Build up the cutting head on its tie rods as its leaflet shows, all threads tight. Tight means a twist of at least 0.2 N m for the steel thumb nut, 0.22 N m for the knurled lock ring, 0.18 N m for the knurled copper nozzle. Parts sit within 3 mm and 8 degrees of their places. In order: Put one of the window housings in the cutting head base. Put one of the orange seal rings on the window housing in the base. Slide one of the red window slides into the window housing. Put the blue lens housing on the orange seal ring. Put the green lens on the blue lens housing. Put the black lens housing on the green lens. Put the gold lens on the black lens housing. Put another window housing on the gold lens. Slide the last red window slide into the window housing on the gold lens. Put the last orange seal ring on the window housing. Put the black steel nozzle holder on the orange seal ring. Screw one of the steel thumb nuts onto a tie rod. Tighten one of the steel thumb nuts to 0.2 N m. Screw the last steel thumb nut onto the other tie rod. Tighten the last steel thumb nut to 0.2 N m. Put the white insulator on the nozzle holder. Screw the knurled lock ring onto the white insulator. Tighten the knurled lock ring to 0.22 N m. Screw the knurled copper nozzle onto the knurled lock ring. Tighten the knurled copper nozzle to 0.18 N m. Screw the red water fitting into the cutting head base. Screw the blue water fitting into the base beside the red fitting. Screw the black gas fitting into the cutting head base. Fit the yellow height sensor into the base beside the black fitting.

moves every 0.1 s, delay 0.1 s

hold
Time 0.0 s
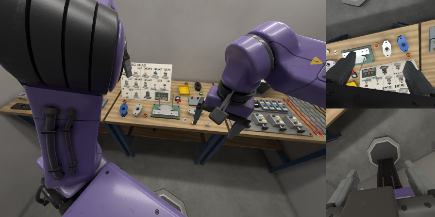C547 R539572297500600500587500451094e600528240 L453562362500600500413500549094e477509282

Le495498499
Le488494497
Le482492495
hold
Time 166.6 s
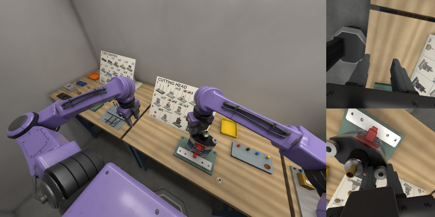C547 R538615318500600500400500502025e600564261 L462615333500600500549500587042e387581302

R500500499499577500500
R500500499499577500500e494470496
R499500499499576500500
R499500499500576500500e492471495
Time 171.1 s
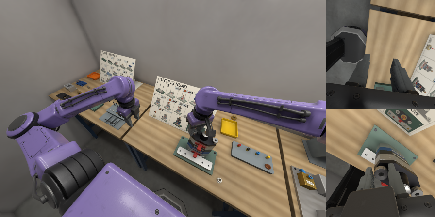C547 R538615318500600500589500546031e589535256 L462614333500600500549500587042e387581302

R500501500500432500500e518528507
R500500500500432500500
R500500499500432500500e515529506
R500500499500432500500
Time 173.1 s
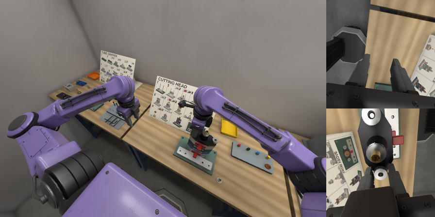C547 R538615318500600500470500405031e598580263 L462614333500600500549500587042e387580302

hold
R500500499500499500482
hold
hold
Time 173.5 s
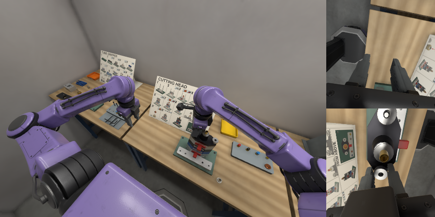C547 R538615318500600500477500403025e598581263 L462614333500600500549500587042e387580302

hold
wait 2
R500500499500525500500e501494500
R500500499500550500500
R500500499500570500500
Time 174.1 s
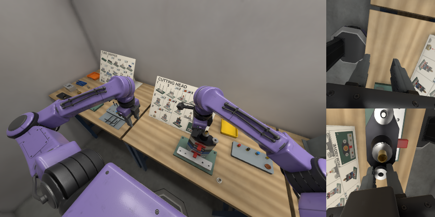C547 R538615317500600500456500410024e599579263 L462614333500600500549500587042e387580302

R500500499500575500500e505469497
R500500499500577500500
R500500499500577500500e501470497
R500500499500577500500
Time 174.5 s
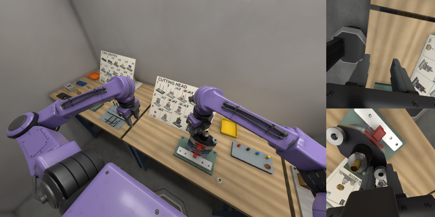C547 R538615318500600500403500477024e600568262 L462615333500600500549500587042e387581302

R500500499500577500500e499471496
R500500499500577500500
R500500499500577500500e496471496
R500500499500577500500
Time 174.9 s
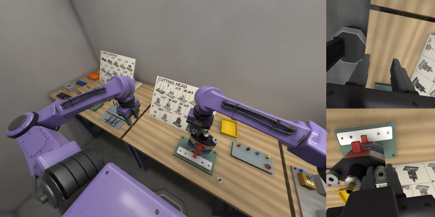C547 R538615318500600500421500562024e599558260 L462614333500600500549500587042e387580302

R500500499500577500500e492469495
R500500499500577500500
R500500499500576500500e489471495
R499500499500576500500
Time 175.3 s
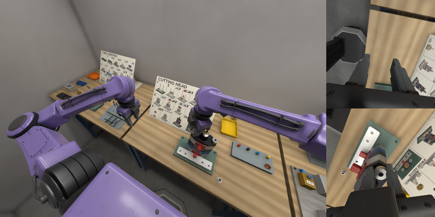C547 R538615318500600500499500600024e597547258 L462614333500600500549500587042e387580302

R499500500500576500500e485471494
R500500500500577500500
R500500500500577500500e480471494
R500500500500577500500
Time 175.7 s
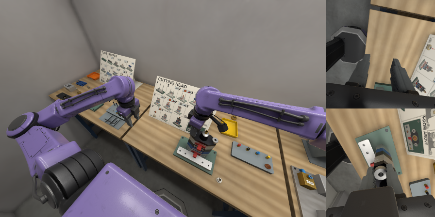C547 R538615318500600500578500563024e591537257 L462614333500600500549500587042e387580302

R500500500500576500500e476472493
R500500500500576500500
R500500500500576500500e471474492
R500500500500576500500
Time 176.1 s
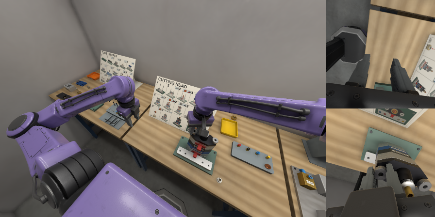C547 R538615318500600500598500479024e582527254 L462614333500600500549500587042e387580302

R500500500500576500500e467478492
R500500500500577500500
R500500500500577500500e463482492
R500500500499577499500
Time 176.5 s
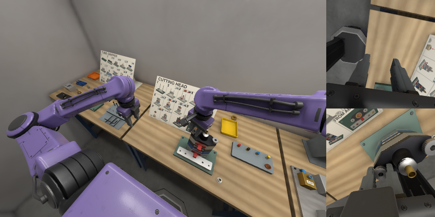C547 R538615318499600500546500411024e571520251 L462614333500600500549500587042e387580302

R500500500500573499500e463488493
R501500500500553499500
hold
R501500500500509501500
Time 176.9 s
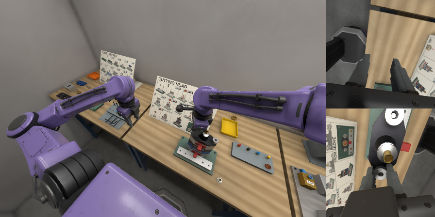C547 R538615318500600500481500402025e561517249 L463614333500600500549500587042e388580302

hold
R501500500500502500500
hold
hold
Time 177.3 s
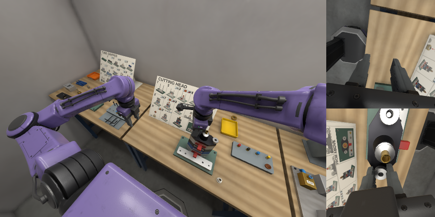C547 R538615318500600500480500402025e561517249 L462614333500600500549500587042e387580302

R501500500500507500500
R501500500500511500500
R501500500500511500500
hold
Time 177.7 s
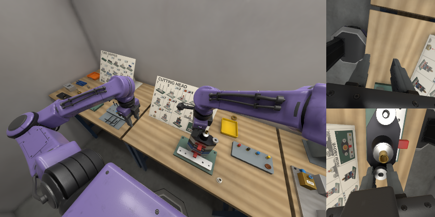C547 R538615318500600500472500404025e560517249 L462614333500600500549500587042e387580302

R500500500
hold
hold
R500500500500501500510
R500500500500501500506
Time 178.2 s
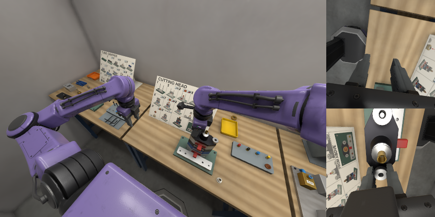C547 R538615318500600500470500405035e559517249 L462614333500600500549500587042e387580302

hold
hold
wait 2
R500493499
R500484499500498500500
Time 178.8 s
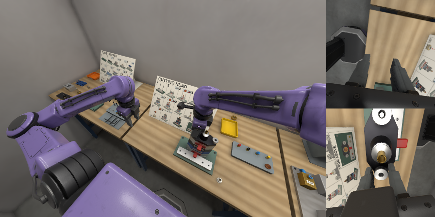C547 R538615318500600500469500405031e559516249 L462614333500600500549500587042e387580302

R502467497500486500500
R505454493500472500500
R514450483500456500500e537487473
R523456471500446500500e550489467
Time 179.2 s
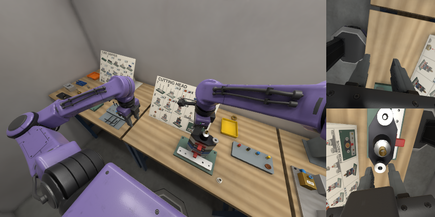C547 R539604316500600500488500401031e565513242 L463614333500600500549500587042e388580302

R535476457500442500500e561494461
R543496447499442500509e566501457
R546517441499444500500e567510458
R545531442499446500500e566519460
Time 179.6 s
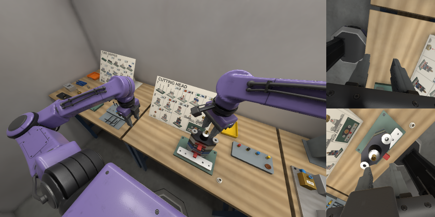C547 R550596302500600501551501414040e586512229 L462614333500600500549500587042e387580302

R540545446499446500500e562528468
R536555452499446499500e558536477
R529564460499446499500e551541488
R524571468499448499500e544544499
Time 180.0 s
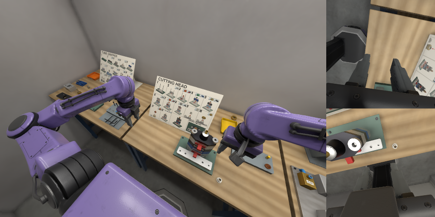C547 R564611285500600500592501460040e606523219 L462614333500600500549500587042e387581302

R517576476499451500500e535545510
R513578482500454500500e527545518
R508574488500460500500e520542523
R504566492500466500500e514540525
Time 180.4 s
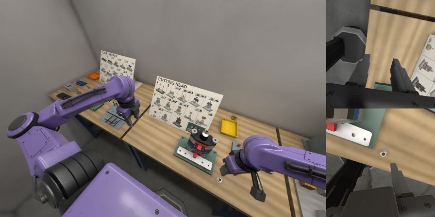C547 R570636277500600500599500516040e616538224 L462614333500600500549500587042e387580302

R502550496500476500500e507530522
R500535498501486500500e503520516
R500519499501494500500e501510509
Re500504504
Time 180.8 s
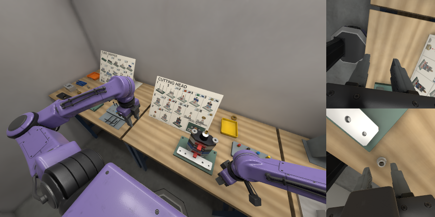C547 R570653275500600499591501542040e618546230 L462614333500600500549500587042e387580302

hold
hold
hold
R501506501
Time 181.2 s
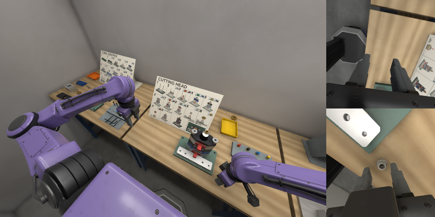C547 R570654275500600500590500543040e618547231 L462614333500600500549500587042e387580302

R502512501
R502517501
R501517500
R500512500
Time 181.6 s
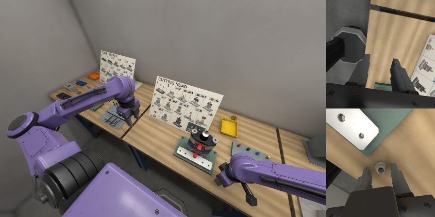C547 R571659276500600500590501543040e618549233 L462614333500600500549500587042e387580302

R500506500
hold
R500500500500500499460
R500500500
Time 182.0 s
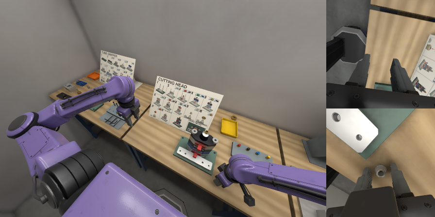C547 R571660276500600500590500543031e618550234 L462614333500600500549500587042e387580302

hold
hold
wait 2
R500494500e503500494
R500486500e503496490
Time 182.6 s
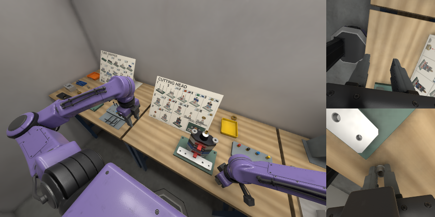C547 R571660276500600500590500543017e618550234 L462614333500600500549500587042e387580302

R500472500
R499458501
R497443504
R495433507e495470473
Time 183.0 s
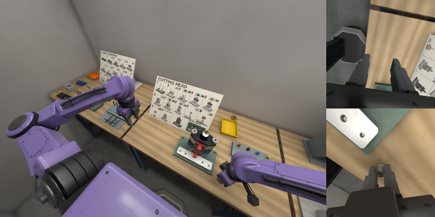C547 R571650276500600500590500543017e618543228 L462614333500600500549500587042e387580302

R492429511
R490428516
R486431522
R482433529e480474504
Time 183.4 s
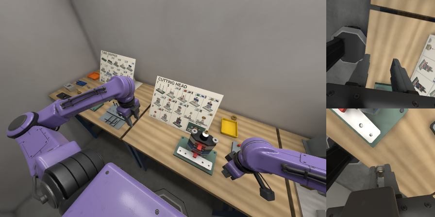C547 R568627280501600500590499543017e614533221 L462614333500600500549500587042e387580302

R476440537
R472445544
R468454550
R466460553
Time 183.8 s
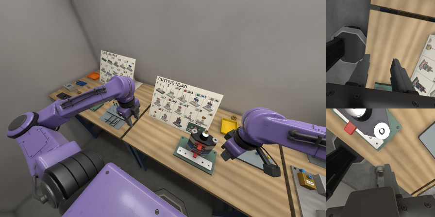C547 R561606292501600499590499543017e604525229 L462614333500600500549500587042e387580302

R467471552e466495541
R470482546501500501500
R480497532
R489507517
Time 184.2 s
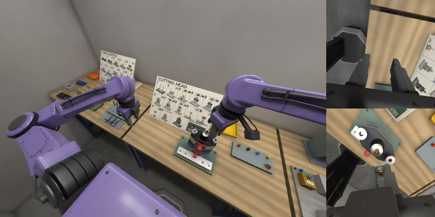C547 R550597309501600499590500543017e594524241 L463614333500600500549500587042e388580302

R497509506
hold
hold
hold
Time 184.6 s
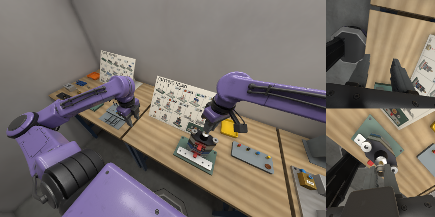C547 R548599312500600500590500543017e593525243 L462614333500600500549500587042e387580302

hold
R500504500
R501507500
R501509500
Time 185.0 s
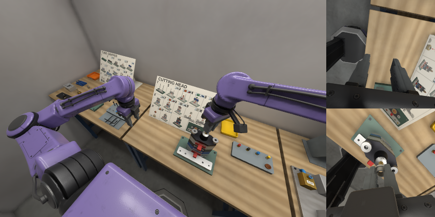C547 R549600312500600500590500543017e593525243 L462614333500600500549500587042e387580302

R501508500
R500509500
R500511500
R500512500
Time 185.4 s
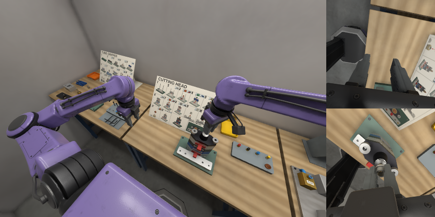C547 R549603312500600500590500543017e593526244 L462614333500600500549500587042e387580302

R500510500
R500506500
hold
R500501500
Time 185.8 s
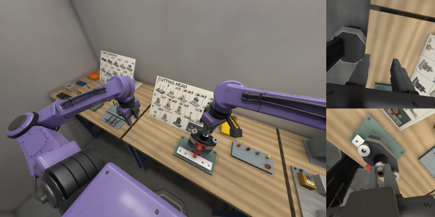C547 R549606312500600500590500543017e593526245 L462614333500600500549500587042e387580302

hold
hold
R500501500500500500510
hold
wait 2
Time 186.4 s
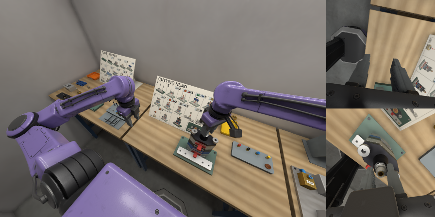C547 R549606312500600500590500543027e593526245 L462614333500600500549500587042e387580302

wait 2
R500493499
R502486500
R511475504500501500500e504497493
R523472510500502500500
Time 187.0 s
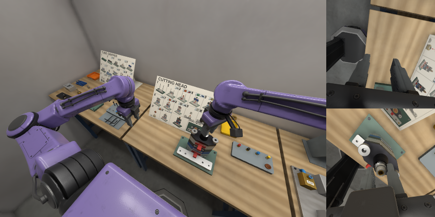C547 R549603312500600500590500543027e593525244 L462614333500600500549500587042e387580302

R542483518500504500500
R558500525500505500500
R569515529500506500500e519522506
R572521531500506500528e519526509
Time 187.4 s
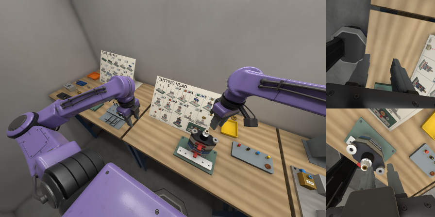C547 R563599318500600500592500539027e598529243 L463614333500600500549500587042e388580302

R571525530500506500500e517529512
R569528529500506499500e513530514
R565536527500507499500
R560545526501507499500
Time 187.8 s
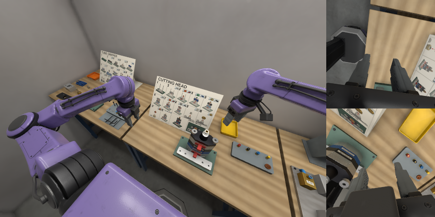C547 R587607328499600499595501532055e603539248 L462614333500600500549500587042e387581302

R552556522501508499500
R542564518501508499500
R529566512501507499500e502539517
R518562508501506499500e501536513
